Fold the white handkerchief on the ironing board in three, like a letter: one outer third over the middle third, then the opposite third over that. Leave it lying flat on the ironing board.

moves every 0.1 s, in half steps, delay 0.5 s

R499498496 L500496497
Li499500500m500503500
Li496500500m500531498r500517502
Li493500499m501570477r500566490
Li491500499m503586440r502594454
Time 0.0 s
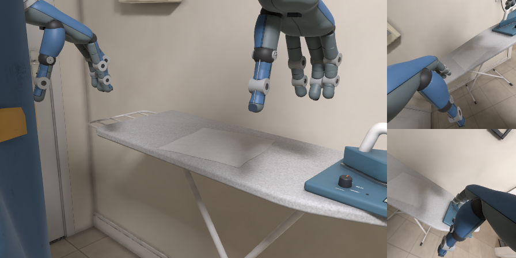C516 R546532427500600500569500573154t526483696i537667699m507668700r478668694e513381331 L428541481500600500431500428154t526517696i537333698m507332700r478331694e373374431

Lm503563432r504580417
Lm503527451r504538426
hold
Lm500502490r500500488
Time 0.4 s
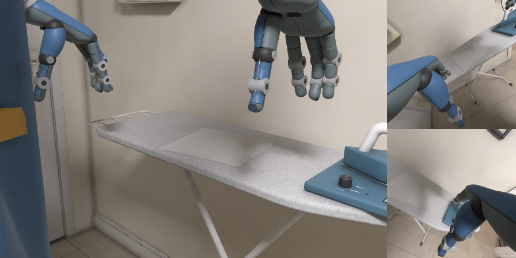C516 R546532427499600500569500572154t526483696i537667699m507668700r478668694e513381331 L428541481500600499431499428132t526517696i532334698m508386687r478377691e373374431

Lm500500493
hold
Ri498500500m500487500r500496501
Ri494500500m500452491r500461500
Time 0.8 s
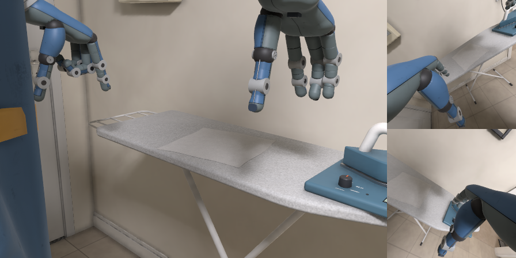C516 R546532427500600500569500572154t526483696i537667699m507668700r478668694e513381331 L428540481500600500431500428110t527518696i527333697m511430626r482436609e373373430

Ri491500499m502417458r501414474
Ri492500499m503421435r503408433
Rm502454433r504440423
Rm501485462r503480445
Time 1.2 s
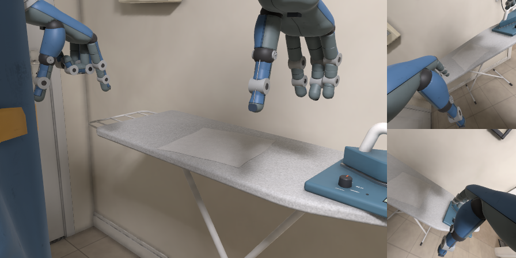C516 R546532427500600500569500572154t526483696i536667698m507660700r478666694e513381331 L428541481500600500431500428110t527518696i527333697m511430620r481436607e373374431

Rm501497485
Rm501499495r500499490
Rr500501494
R498498501t500505501i500494501 L505496497t500495501i500512502
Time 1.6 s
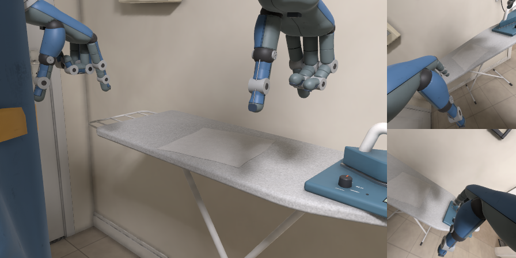C516 R546532427500600500569500572110t526483696i528664699m509573637r481567633e513381331 L428541481500600500431500428110t527518696i527333697m511430620r481436607e373374431

R490500521500494500500t500512502i500487501 L525498504t500489502i500519502
R479502546498490501500i500488500r500500499 L554498514498498501500t500488501i500517501
R467510579498486501500t500514501 L585504528t500487501i500513500
R459520599498486501500t500511500i500492499 L607508535498496501500t500491500i500513500
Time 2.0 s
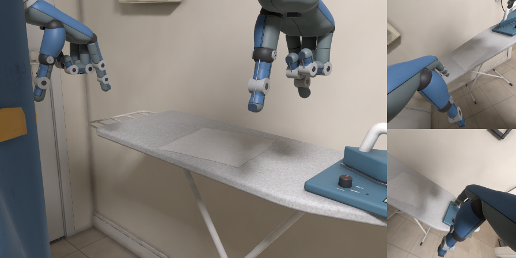C516 R546532427500600500569500572108t527482696i527663699m511570620r482564608e513381331 L428541481500600500431500428110t527518696i527333698m511430620r481436607e373374431

R453532608501484502500t500510500i499487500 L617518538t500491500i500514500
R455542607501484502500t500509499i500487500 L617524535500496500500t500490500i499513500
R458554600501484502500t500510500i500488500 L613534533t500489500i500513500
R458566593503486500500t500510500i500488500 L609542531502498499500t500490500i500512500
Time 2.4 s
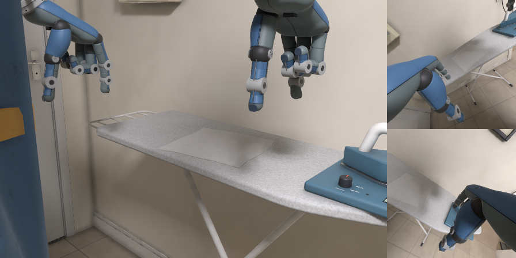C516 R543533433499600499566501575088t526496698i527649700m511570620r482565607e513384334 L435541484499600499432499427087t527504698i527354699m511430620r481436607e380375432

R462578585504486502500t500511500i500487500e532616568 L605556532502498499500t500490500i500512500
R466588577506486501500t500510500i500488500e529622565 L599566531502496499500t500490500i500512500
R470596569506484501500t500510500i500488500e533628558 L590578528t500490500i501510500
R476604560506484501500t500510500i501489500e535638551 L583586525503496498500t500490500i500504500
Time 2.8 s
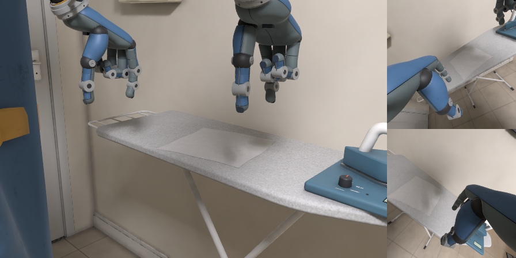C516 R535541454498600495557505582065t527511698i527633700m511570620r482565606e519397345 L457547491497600496433495425063t527490698i527373700m511430620r481436607e399380434

R478610552504486502500t500510500i500495500 L571596521t500489500i500503500
R482608544504486502500t500510500i500496500 L561596518502496496500t500489500
R487590531504486502500t500504500i499500500 L545582512500498497500t500499500i500501500
R491564518506486501500t500507499i501490499m500500498r500500498 L530558508t500492499i501509499m500500498r500500498
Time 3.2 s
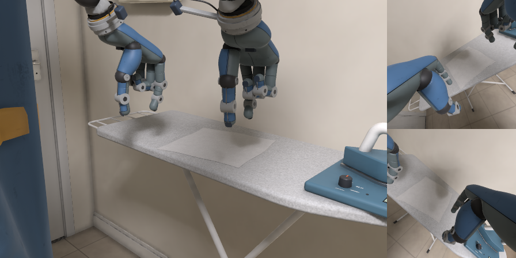C516 R529557468497600494550506586045t527523698i527617700m511570619r482565606e524415355 L474559497496600495435494424044t527478698i527386700m511430620r481436607e417392438

R497532507t500505500i500499500m499500500r500500501 L512528504503498498500t500494500i500501500m500500501r501500500
Rt500510499i501493499m500500499r500500499 Lt500488499i500506499m500500498r500500498
Rt500502500i499504500m500500502r500500501 Lt500498500i499496500m500500501r500500501
hold
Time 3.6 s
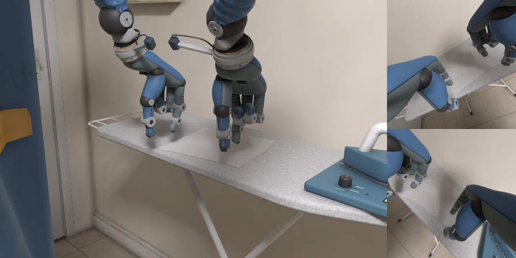C516 R527574475496600493543508590033t527533698i527613700m511570619r482565606e528436361 L484574500496600494436493424033t527468698i527387700m511430620r481436607e430407443

R498496497
Lt500501500
hold
L499494496
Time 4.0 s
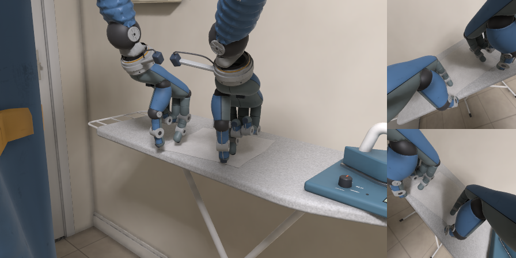C516 R526578476497600494539506592024t527540698i528609699m511569619r482565606e529440362 L486578501497600495437494423024t527460698i528391699m511430619r482436606e432411444

hold
hold
hold
hold
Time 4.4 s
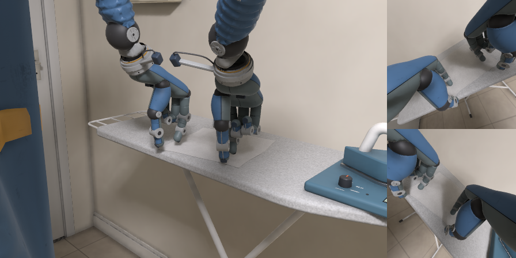C516 R526578476497600495540506592027t526538698i527612699m511570620r482565606e529440362 L486578501497600495437494423027t526462698i527388699m511430619r482436607e432411444

R499506496 L500506497
R498522494500502500500 L502520499500502500500
R498528494 L502526499
R498522494 L502520499
